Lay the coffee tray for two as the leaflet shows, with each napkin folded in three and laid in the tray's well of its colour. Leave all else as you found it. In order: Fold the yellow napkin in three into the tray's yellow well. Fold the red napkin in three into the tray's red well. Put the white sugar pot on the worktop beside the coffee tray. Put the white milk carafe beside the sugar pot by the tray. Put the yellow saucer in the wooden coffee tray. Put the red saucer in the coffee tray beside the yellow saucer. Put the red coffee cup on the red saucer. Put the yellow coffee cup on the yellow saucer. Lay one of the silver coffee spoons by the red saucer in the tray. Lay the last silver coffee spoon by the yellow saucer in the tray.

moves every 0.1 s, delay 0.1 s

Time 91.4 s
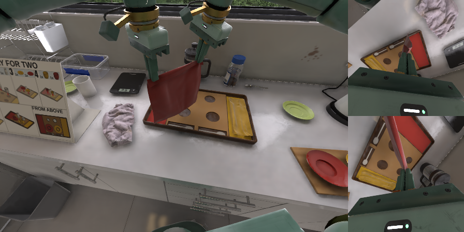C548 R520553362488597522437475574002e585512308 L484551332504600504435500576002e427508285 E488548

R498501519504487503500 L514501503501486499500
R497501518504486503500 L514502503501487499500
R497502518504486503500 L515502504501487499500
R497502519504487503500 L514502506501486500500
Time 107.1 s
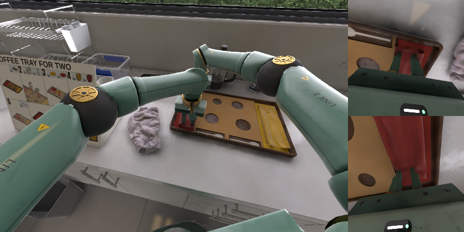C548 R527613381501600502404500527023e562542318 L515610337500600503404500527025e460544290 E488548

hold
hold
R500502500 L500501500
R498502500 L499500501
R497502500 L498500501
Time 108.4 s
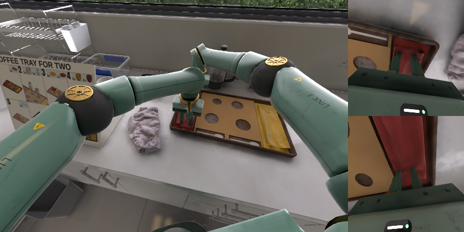C548 R525613381501600502404501527024e558543318 L512610337501600503404500527026e457544290 E488548

R499495500 L500494500
R499486500500500500503 L500485499500500500505
R501475498 L499475498
R503468495500500500505 L497470495e492478501
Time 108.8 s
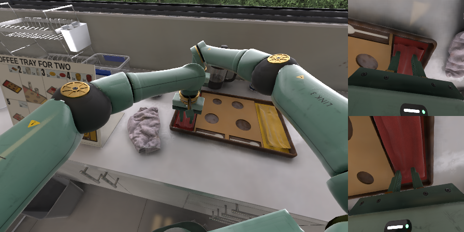C548 R525609381501600502404501527027e559541317 L512606337501600503404500527031e457542290 E488548

R506466488 L491467490
R509466480500500500505 L485466484500500500507
R511469473 L480468478
R510471470499500500505 L478470474499500500504
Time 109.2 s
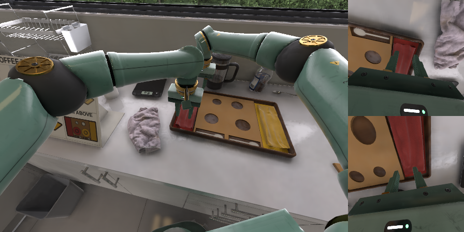C548 R528595376501600503404500527037e568532317 L508593333501600504404500527038e449532291 E488548

R506475469499499500500 L476475475499499500500
R501478470499498500505 L475479477499497500500
R497480471499496500500 L473482479498494500500
R495481471499495500504 L471483481498491501506
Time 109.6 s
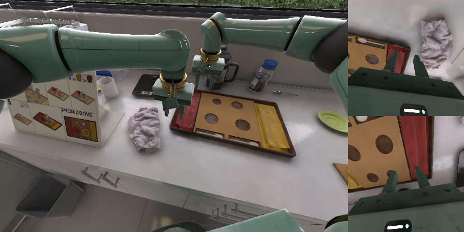C548 R530585363501600502403500525047e581524313 L497583323501600504403500524042e434521290 E488548

R494483469499494500500 L470484482499490501500
R493484468498493500505 L469485483499490500500
R492486467498494500500 L467486482499490500500
R491487465499494500504 L465486482499490500506
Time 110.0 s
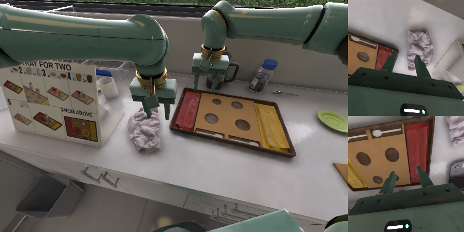C548 R527578351501600501401501516056e587519309 L484576315501600503401500510048e420513285 E488548

R491487464499494500500 L464487483499490500500
R490487463499493500505 L463489485498490500500
R488490463499493500500 L460491485498490501500
R486492463499494500504 L458492486499490501505
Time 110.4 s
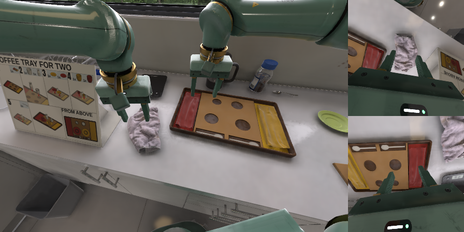C548 R523573335501600501400501507065e590515307 L469571309501600502400501495054e406508277 E488548

R485494462499494500500 L459495486499490500500
R485495464499494500500 L460498487499491500500
R488497471499496500500 L467499489499493501500
R491499479499497500500 L477500492499495501500
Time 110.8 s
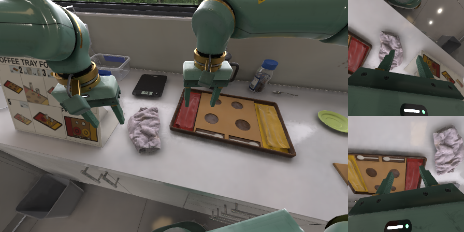C548 R518570320501600501400501498069e589513307 L452569303501600502402501482059e392506266 E488548

R495500488 L489500496
R499500496499499501505 L496500499500499500504
hold
hold
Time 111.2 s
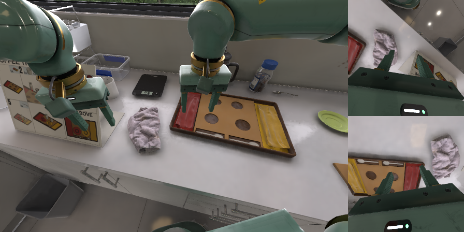C548 R516570316500600500400500496074e588513307 L448569302500600501402501479063e387507262 E488548

R500500499500500500497 L500500500500500501497
hold
hold
R500499500
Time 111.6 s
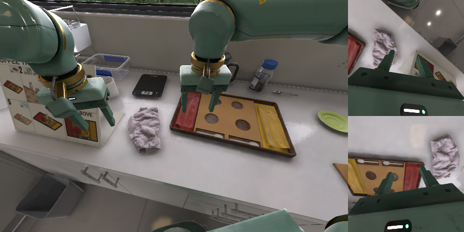C548 R516570316500600500400500496071e588513307 L448569302500600501402500479060e387507262 E488548

hold
E498500
E483498
E456495
E421492
E389489
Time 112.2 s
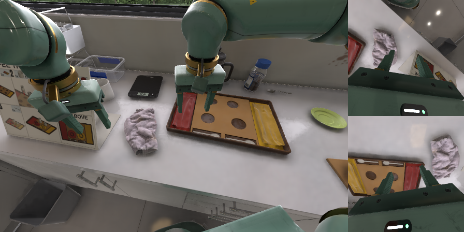C548 R510571317500600500401500490071e583513312 L443569298499600501404500473060e386507255 E484548

E368486
E359485
E365486
E385488
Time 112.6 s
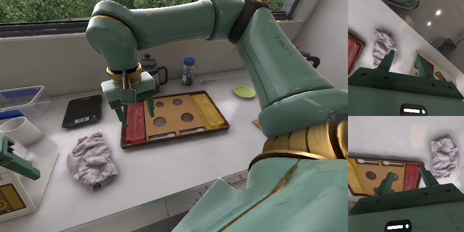C545 R466572311500600500418500442071e531514342 L416570262499600501430500429060e387508195 E455545

E418492
hold
hold
hold
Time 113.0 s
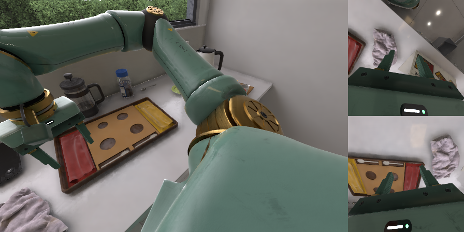C542 R435573290500600500448500414071e483515345 L410571225499600500464500407060e410509153 E431542

hold
hold
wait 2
B500499499
B500496496
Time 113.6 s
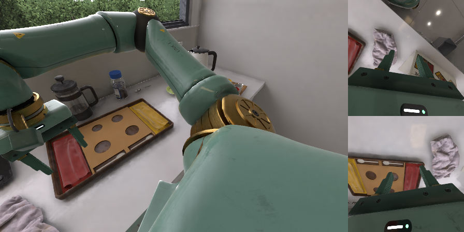C542 R434573289500600500450500413071e480515345 L410571223499600500466500406060e412509151 E430542

B499490491
R501500501 B499484486
L502499502 B498478481
B497472476
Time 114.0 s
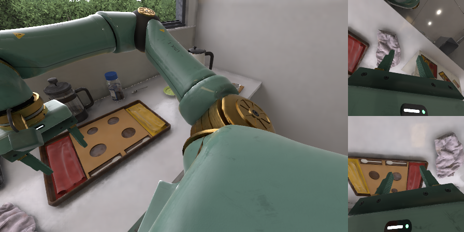C542 R434573289500600500450500413071e480515345 L410571223499600501466500406060e412509151 E430542

B497467471
B496462466
B496457462
B495452459
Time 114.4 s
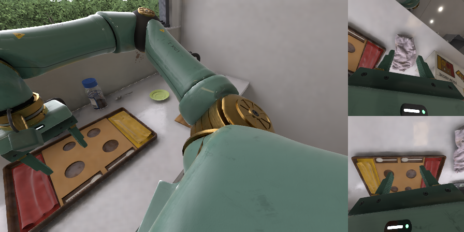C542 R434573289500600500450500413071e480515345 L410571224499600500466500406060e412509151 E430542

B494449455
B494446452
B494443450
B493441448
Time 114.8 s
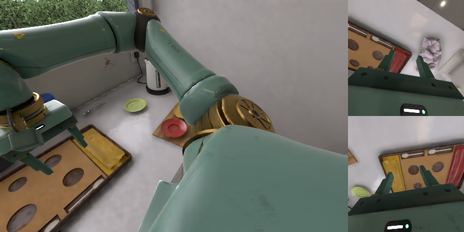C542 R434573289500600500450500413071e480515345 L410571223499600500466500406060e412509151 E430542

B493439447
B493438446
B492438446
B492439446
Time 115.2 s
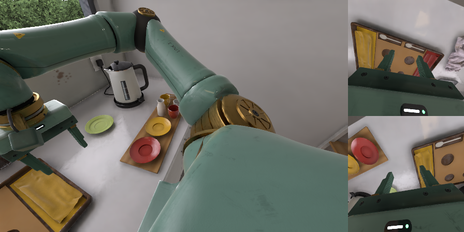C542 R434573289500600500450500413071e480515345 L410571223499600500466500406060e412509151 E430542

B493440447
B494441448
B494443450
B494446453
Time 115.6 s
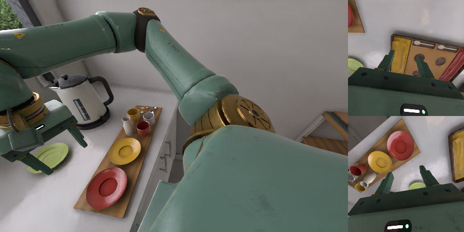C542 R434573289500600500450500413071e480515345 L410571223499600500466500406060e412509151 E430542

B494449456
B495453459
B495458463
B496462467
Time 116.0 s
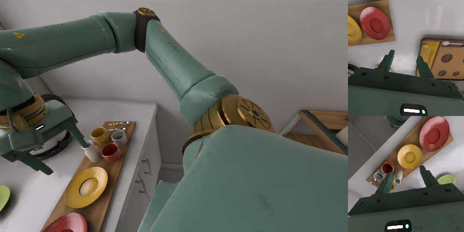C542 R434573289500600500450500413071e480515345 L410571223499600500466500406060e412509151 E430542

B497467471
B498473476
B498478481
B499484486
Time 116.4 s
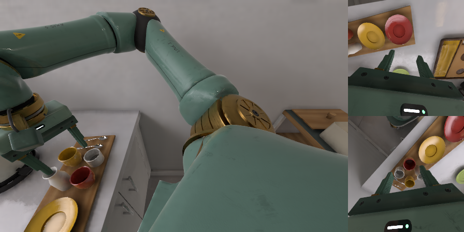C542 R434573289500600500450500413071e480515344 L410571223499600500466500406060e412509151 E430542

B499491492
hold
hold
hold
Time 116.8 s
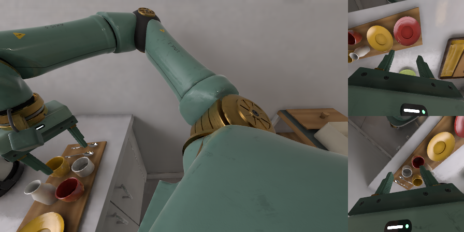C542 R434573289500600500450500413071e480515345 L410571223499600500466500406060e412509151 E430542

hold
hold
E508501
E532505
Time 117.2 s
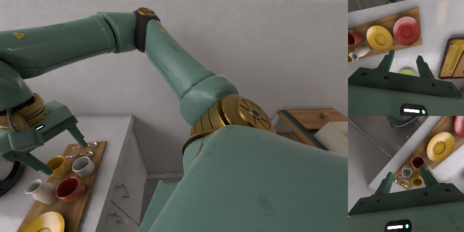C542 R434573289500600500450500413071e480515345 L410571223499600500466500406060e412509151 E430542

E565511
E599517
E625522
E639524
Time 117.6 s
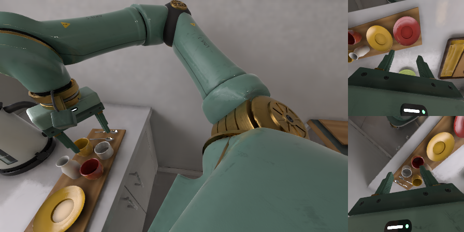C544 R449572302500600500433500426071e506515346 L411571243499600501447500416060e397508172 E443544

E639524
E624521
E596517
E560510
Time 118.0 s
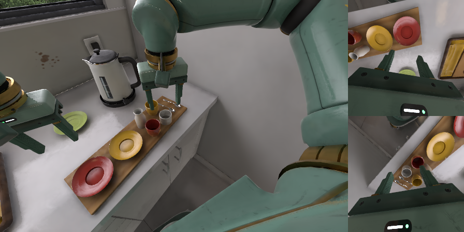C550 R497570318500600500403500475071e570512324 L434568290499600501409500459060e383506238 E476550

hold
hold
hold
hold
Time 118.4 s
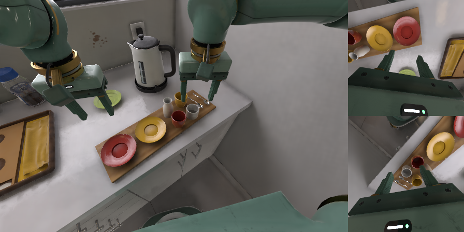C552 R516569317500600500400500496071e588512308 L448568302500600501402500478060e387505262 E488552

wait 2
R501502505502501500503
R502506512504503500500
R503511519507504499495
R505514524509506499493
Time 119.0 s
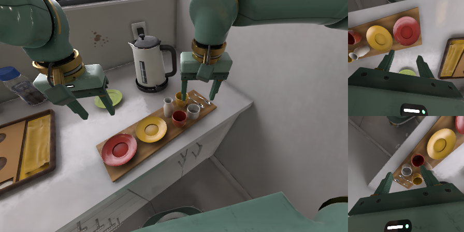C552 R516570320500600503400500498074e588512308 L448568303500600501402500479060e388505263 E488552

R505517526511506499500
R504519525512507499500
R503520521512507499500
R502521518512507499497
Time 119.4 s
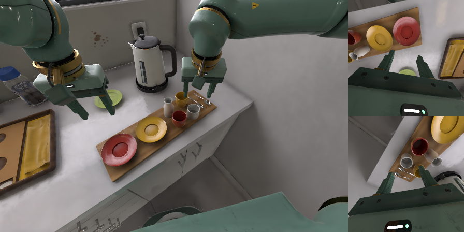C552 R518578330503598517400502507067e588515309 L448568303500600501402500479060e387505263 E488552

R501521514512507500500
R501522509512506500500
R501523504508504499500
R500525502504503499500
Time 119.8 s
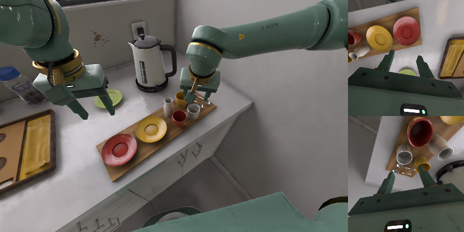C552 R519587337506594533402500517064e586519311 L448568303500600501402500479060e387505263 E488552

R500527500502501500500
R500528499
R501527499
R501524500
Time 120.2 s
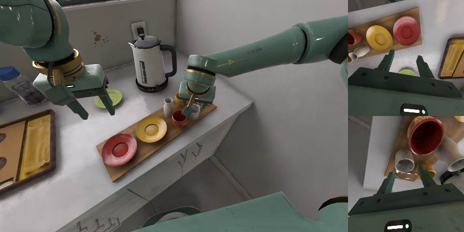C552 R519599338508593537402500520064e584525313 L448568303500600501402500479060e388505263 E488552

R501518499
R500512499
R500506499
hold
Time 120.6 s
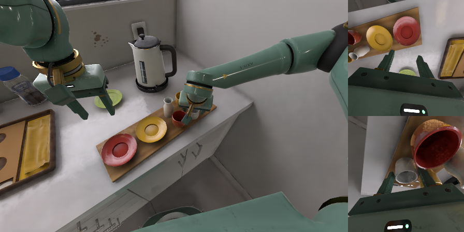C552 R519607338507593537402500520064e583529314 L448568303500600501402500479060e387505263 E488552

hold
hold
R500499500500500500494
hold
R500499499500500500494
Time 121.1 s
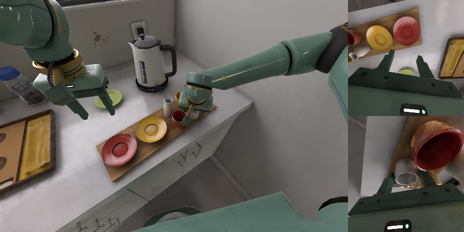C552 R519608338507593537402500520058e583530314 L448568303500600501402500479060e387505263 E488552

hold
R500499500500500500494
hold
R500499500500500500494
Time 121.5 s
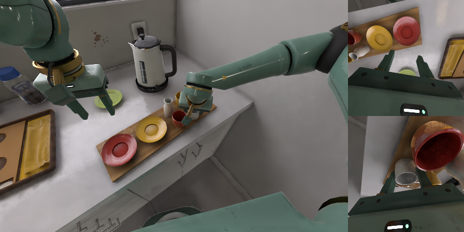C552 R519608338507593536402500520053e583530314 L448568303500600501402500479060e387505263 E488552

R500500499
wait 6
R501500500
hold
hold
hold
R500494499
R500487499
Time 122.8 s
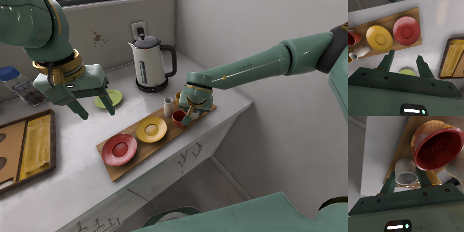C552 R519608338508593536402500520053e583530314 L448568303500600501402500479060e388505263 E488552

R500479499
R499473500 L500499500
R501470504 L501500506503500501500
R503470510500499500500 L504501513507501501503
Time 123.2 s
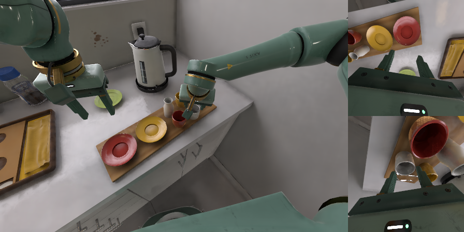C552 R519598338507593537402500519053e584525313 L448568303499600502402500479060e388505263 E488552

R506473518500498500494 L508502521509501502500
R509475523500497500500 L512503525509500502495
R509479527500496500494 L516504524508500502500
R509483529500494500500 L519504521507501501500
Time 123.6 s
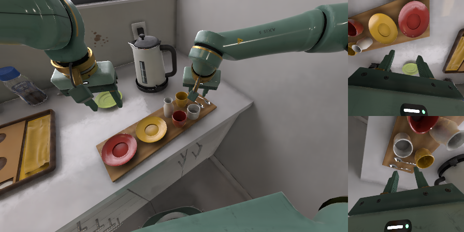C552 R522587346506593537401500516036e588519310 L452569312497599513402499479058e391506267 E488552

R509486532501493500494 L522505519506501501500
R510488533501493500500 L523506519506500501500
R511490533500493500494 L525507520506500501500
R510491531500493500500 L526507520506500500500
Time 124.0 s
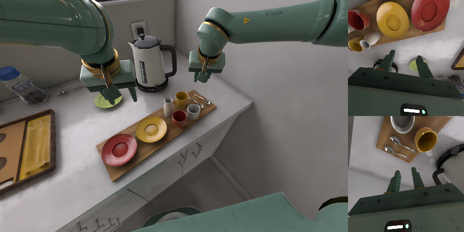C552 R526581360502593537400500506024e590518309 L461572321495597522402499480058e400506274 E488552

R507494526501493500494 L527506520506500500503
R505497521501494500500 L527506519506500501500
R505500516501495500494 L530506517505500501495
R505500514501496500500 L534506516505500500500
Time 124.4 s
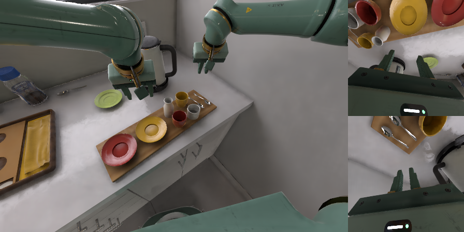C552 R529579371499593537400500496012e590519309 L472575329493595529402499480061e411508281 E488552

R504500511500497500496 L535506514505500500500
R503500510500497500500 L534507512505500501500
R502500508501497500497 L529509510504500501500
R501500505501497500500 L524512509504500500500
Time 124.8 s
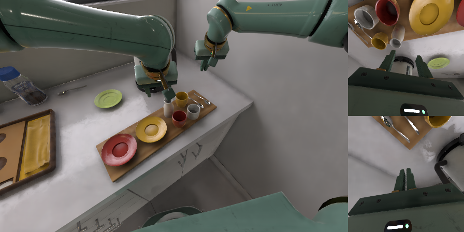C552 R530580376497593537400500491000e589520310 L486578335492593535402499479055e425510286 E488552

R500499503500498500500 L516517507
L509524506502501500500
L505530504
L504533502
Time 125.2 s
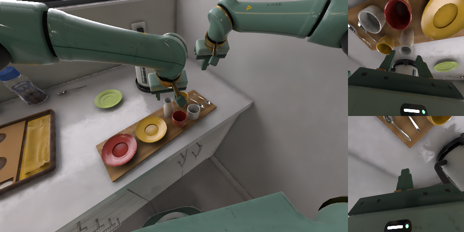C552 R530580377496593537401500489000e589521310 L492587338492592538402499480055e433515289 E488552

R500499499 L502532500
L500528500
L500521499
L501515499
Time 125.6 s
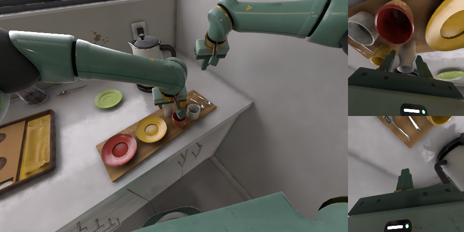C552 R530580377496593537401500489000e589520310 L493600339492592538402500480055e435524292 E488552

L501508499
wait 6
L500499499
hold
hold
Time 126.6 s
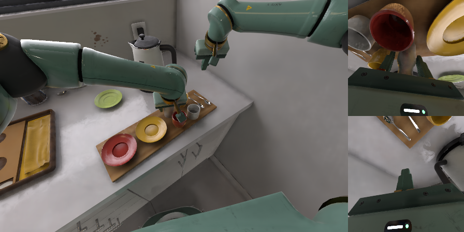C552 R530580377496593537401500489000e589521310 L493603339492592538402500480055e435527292 E488552

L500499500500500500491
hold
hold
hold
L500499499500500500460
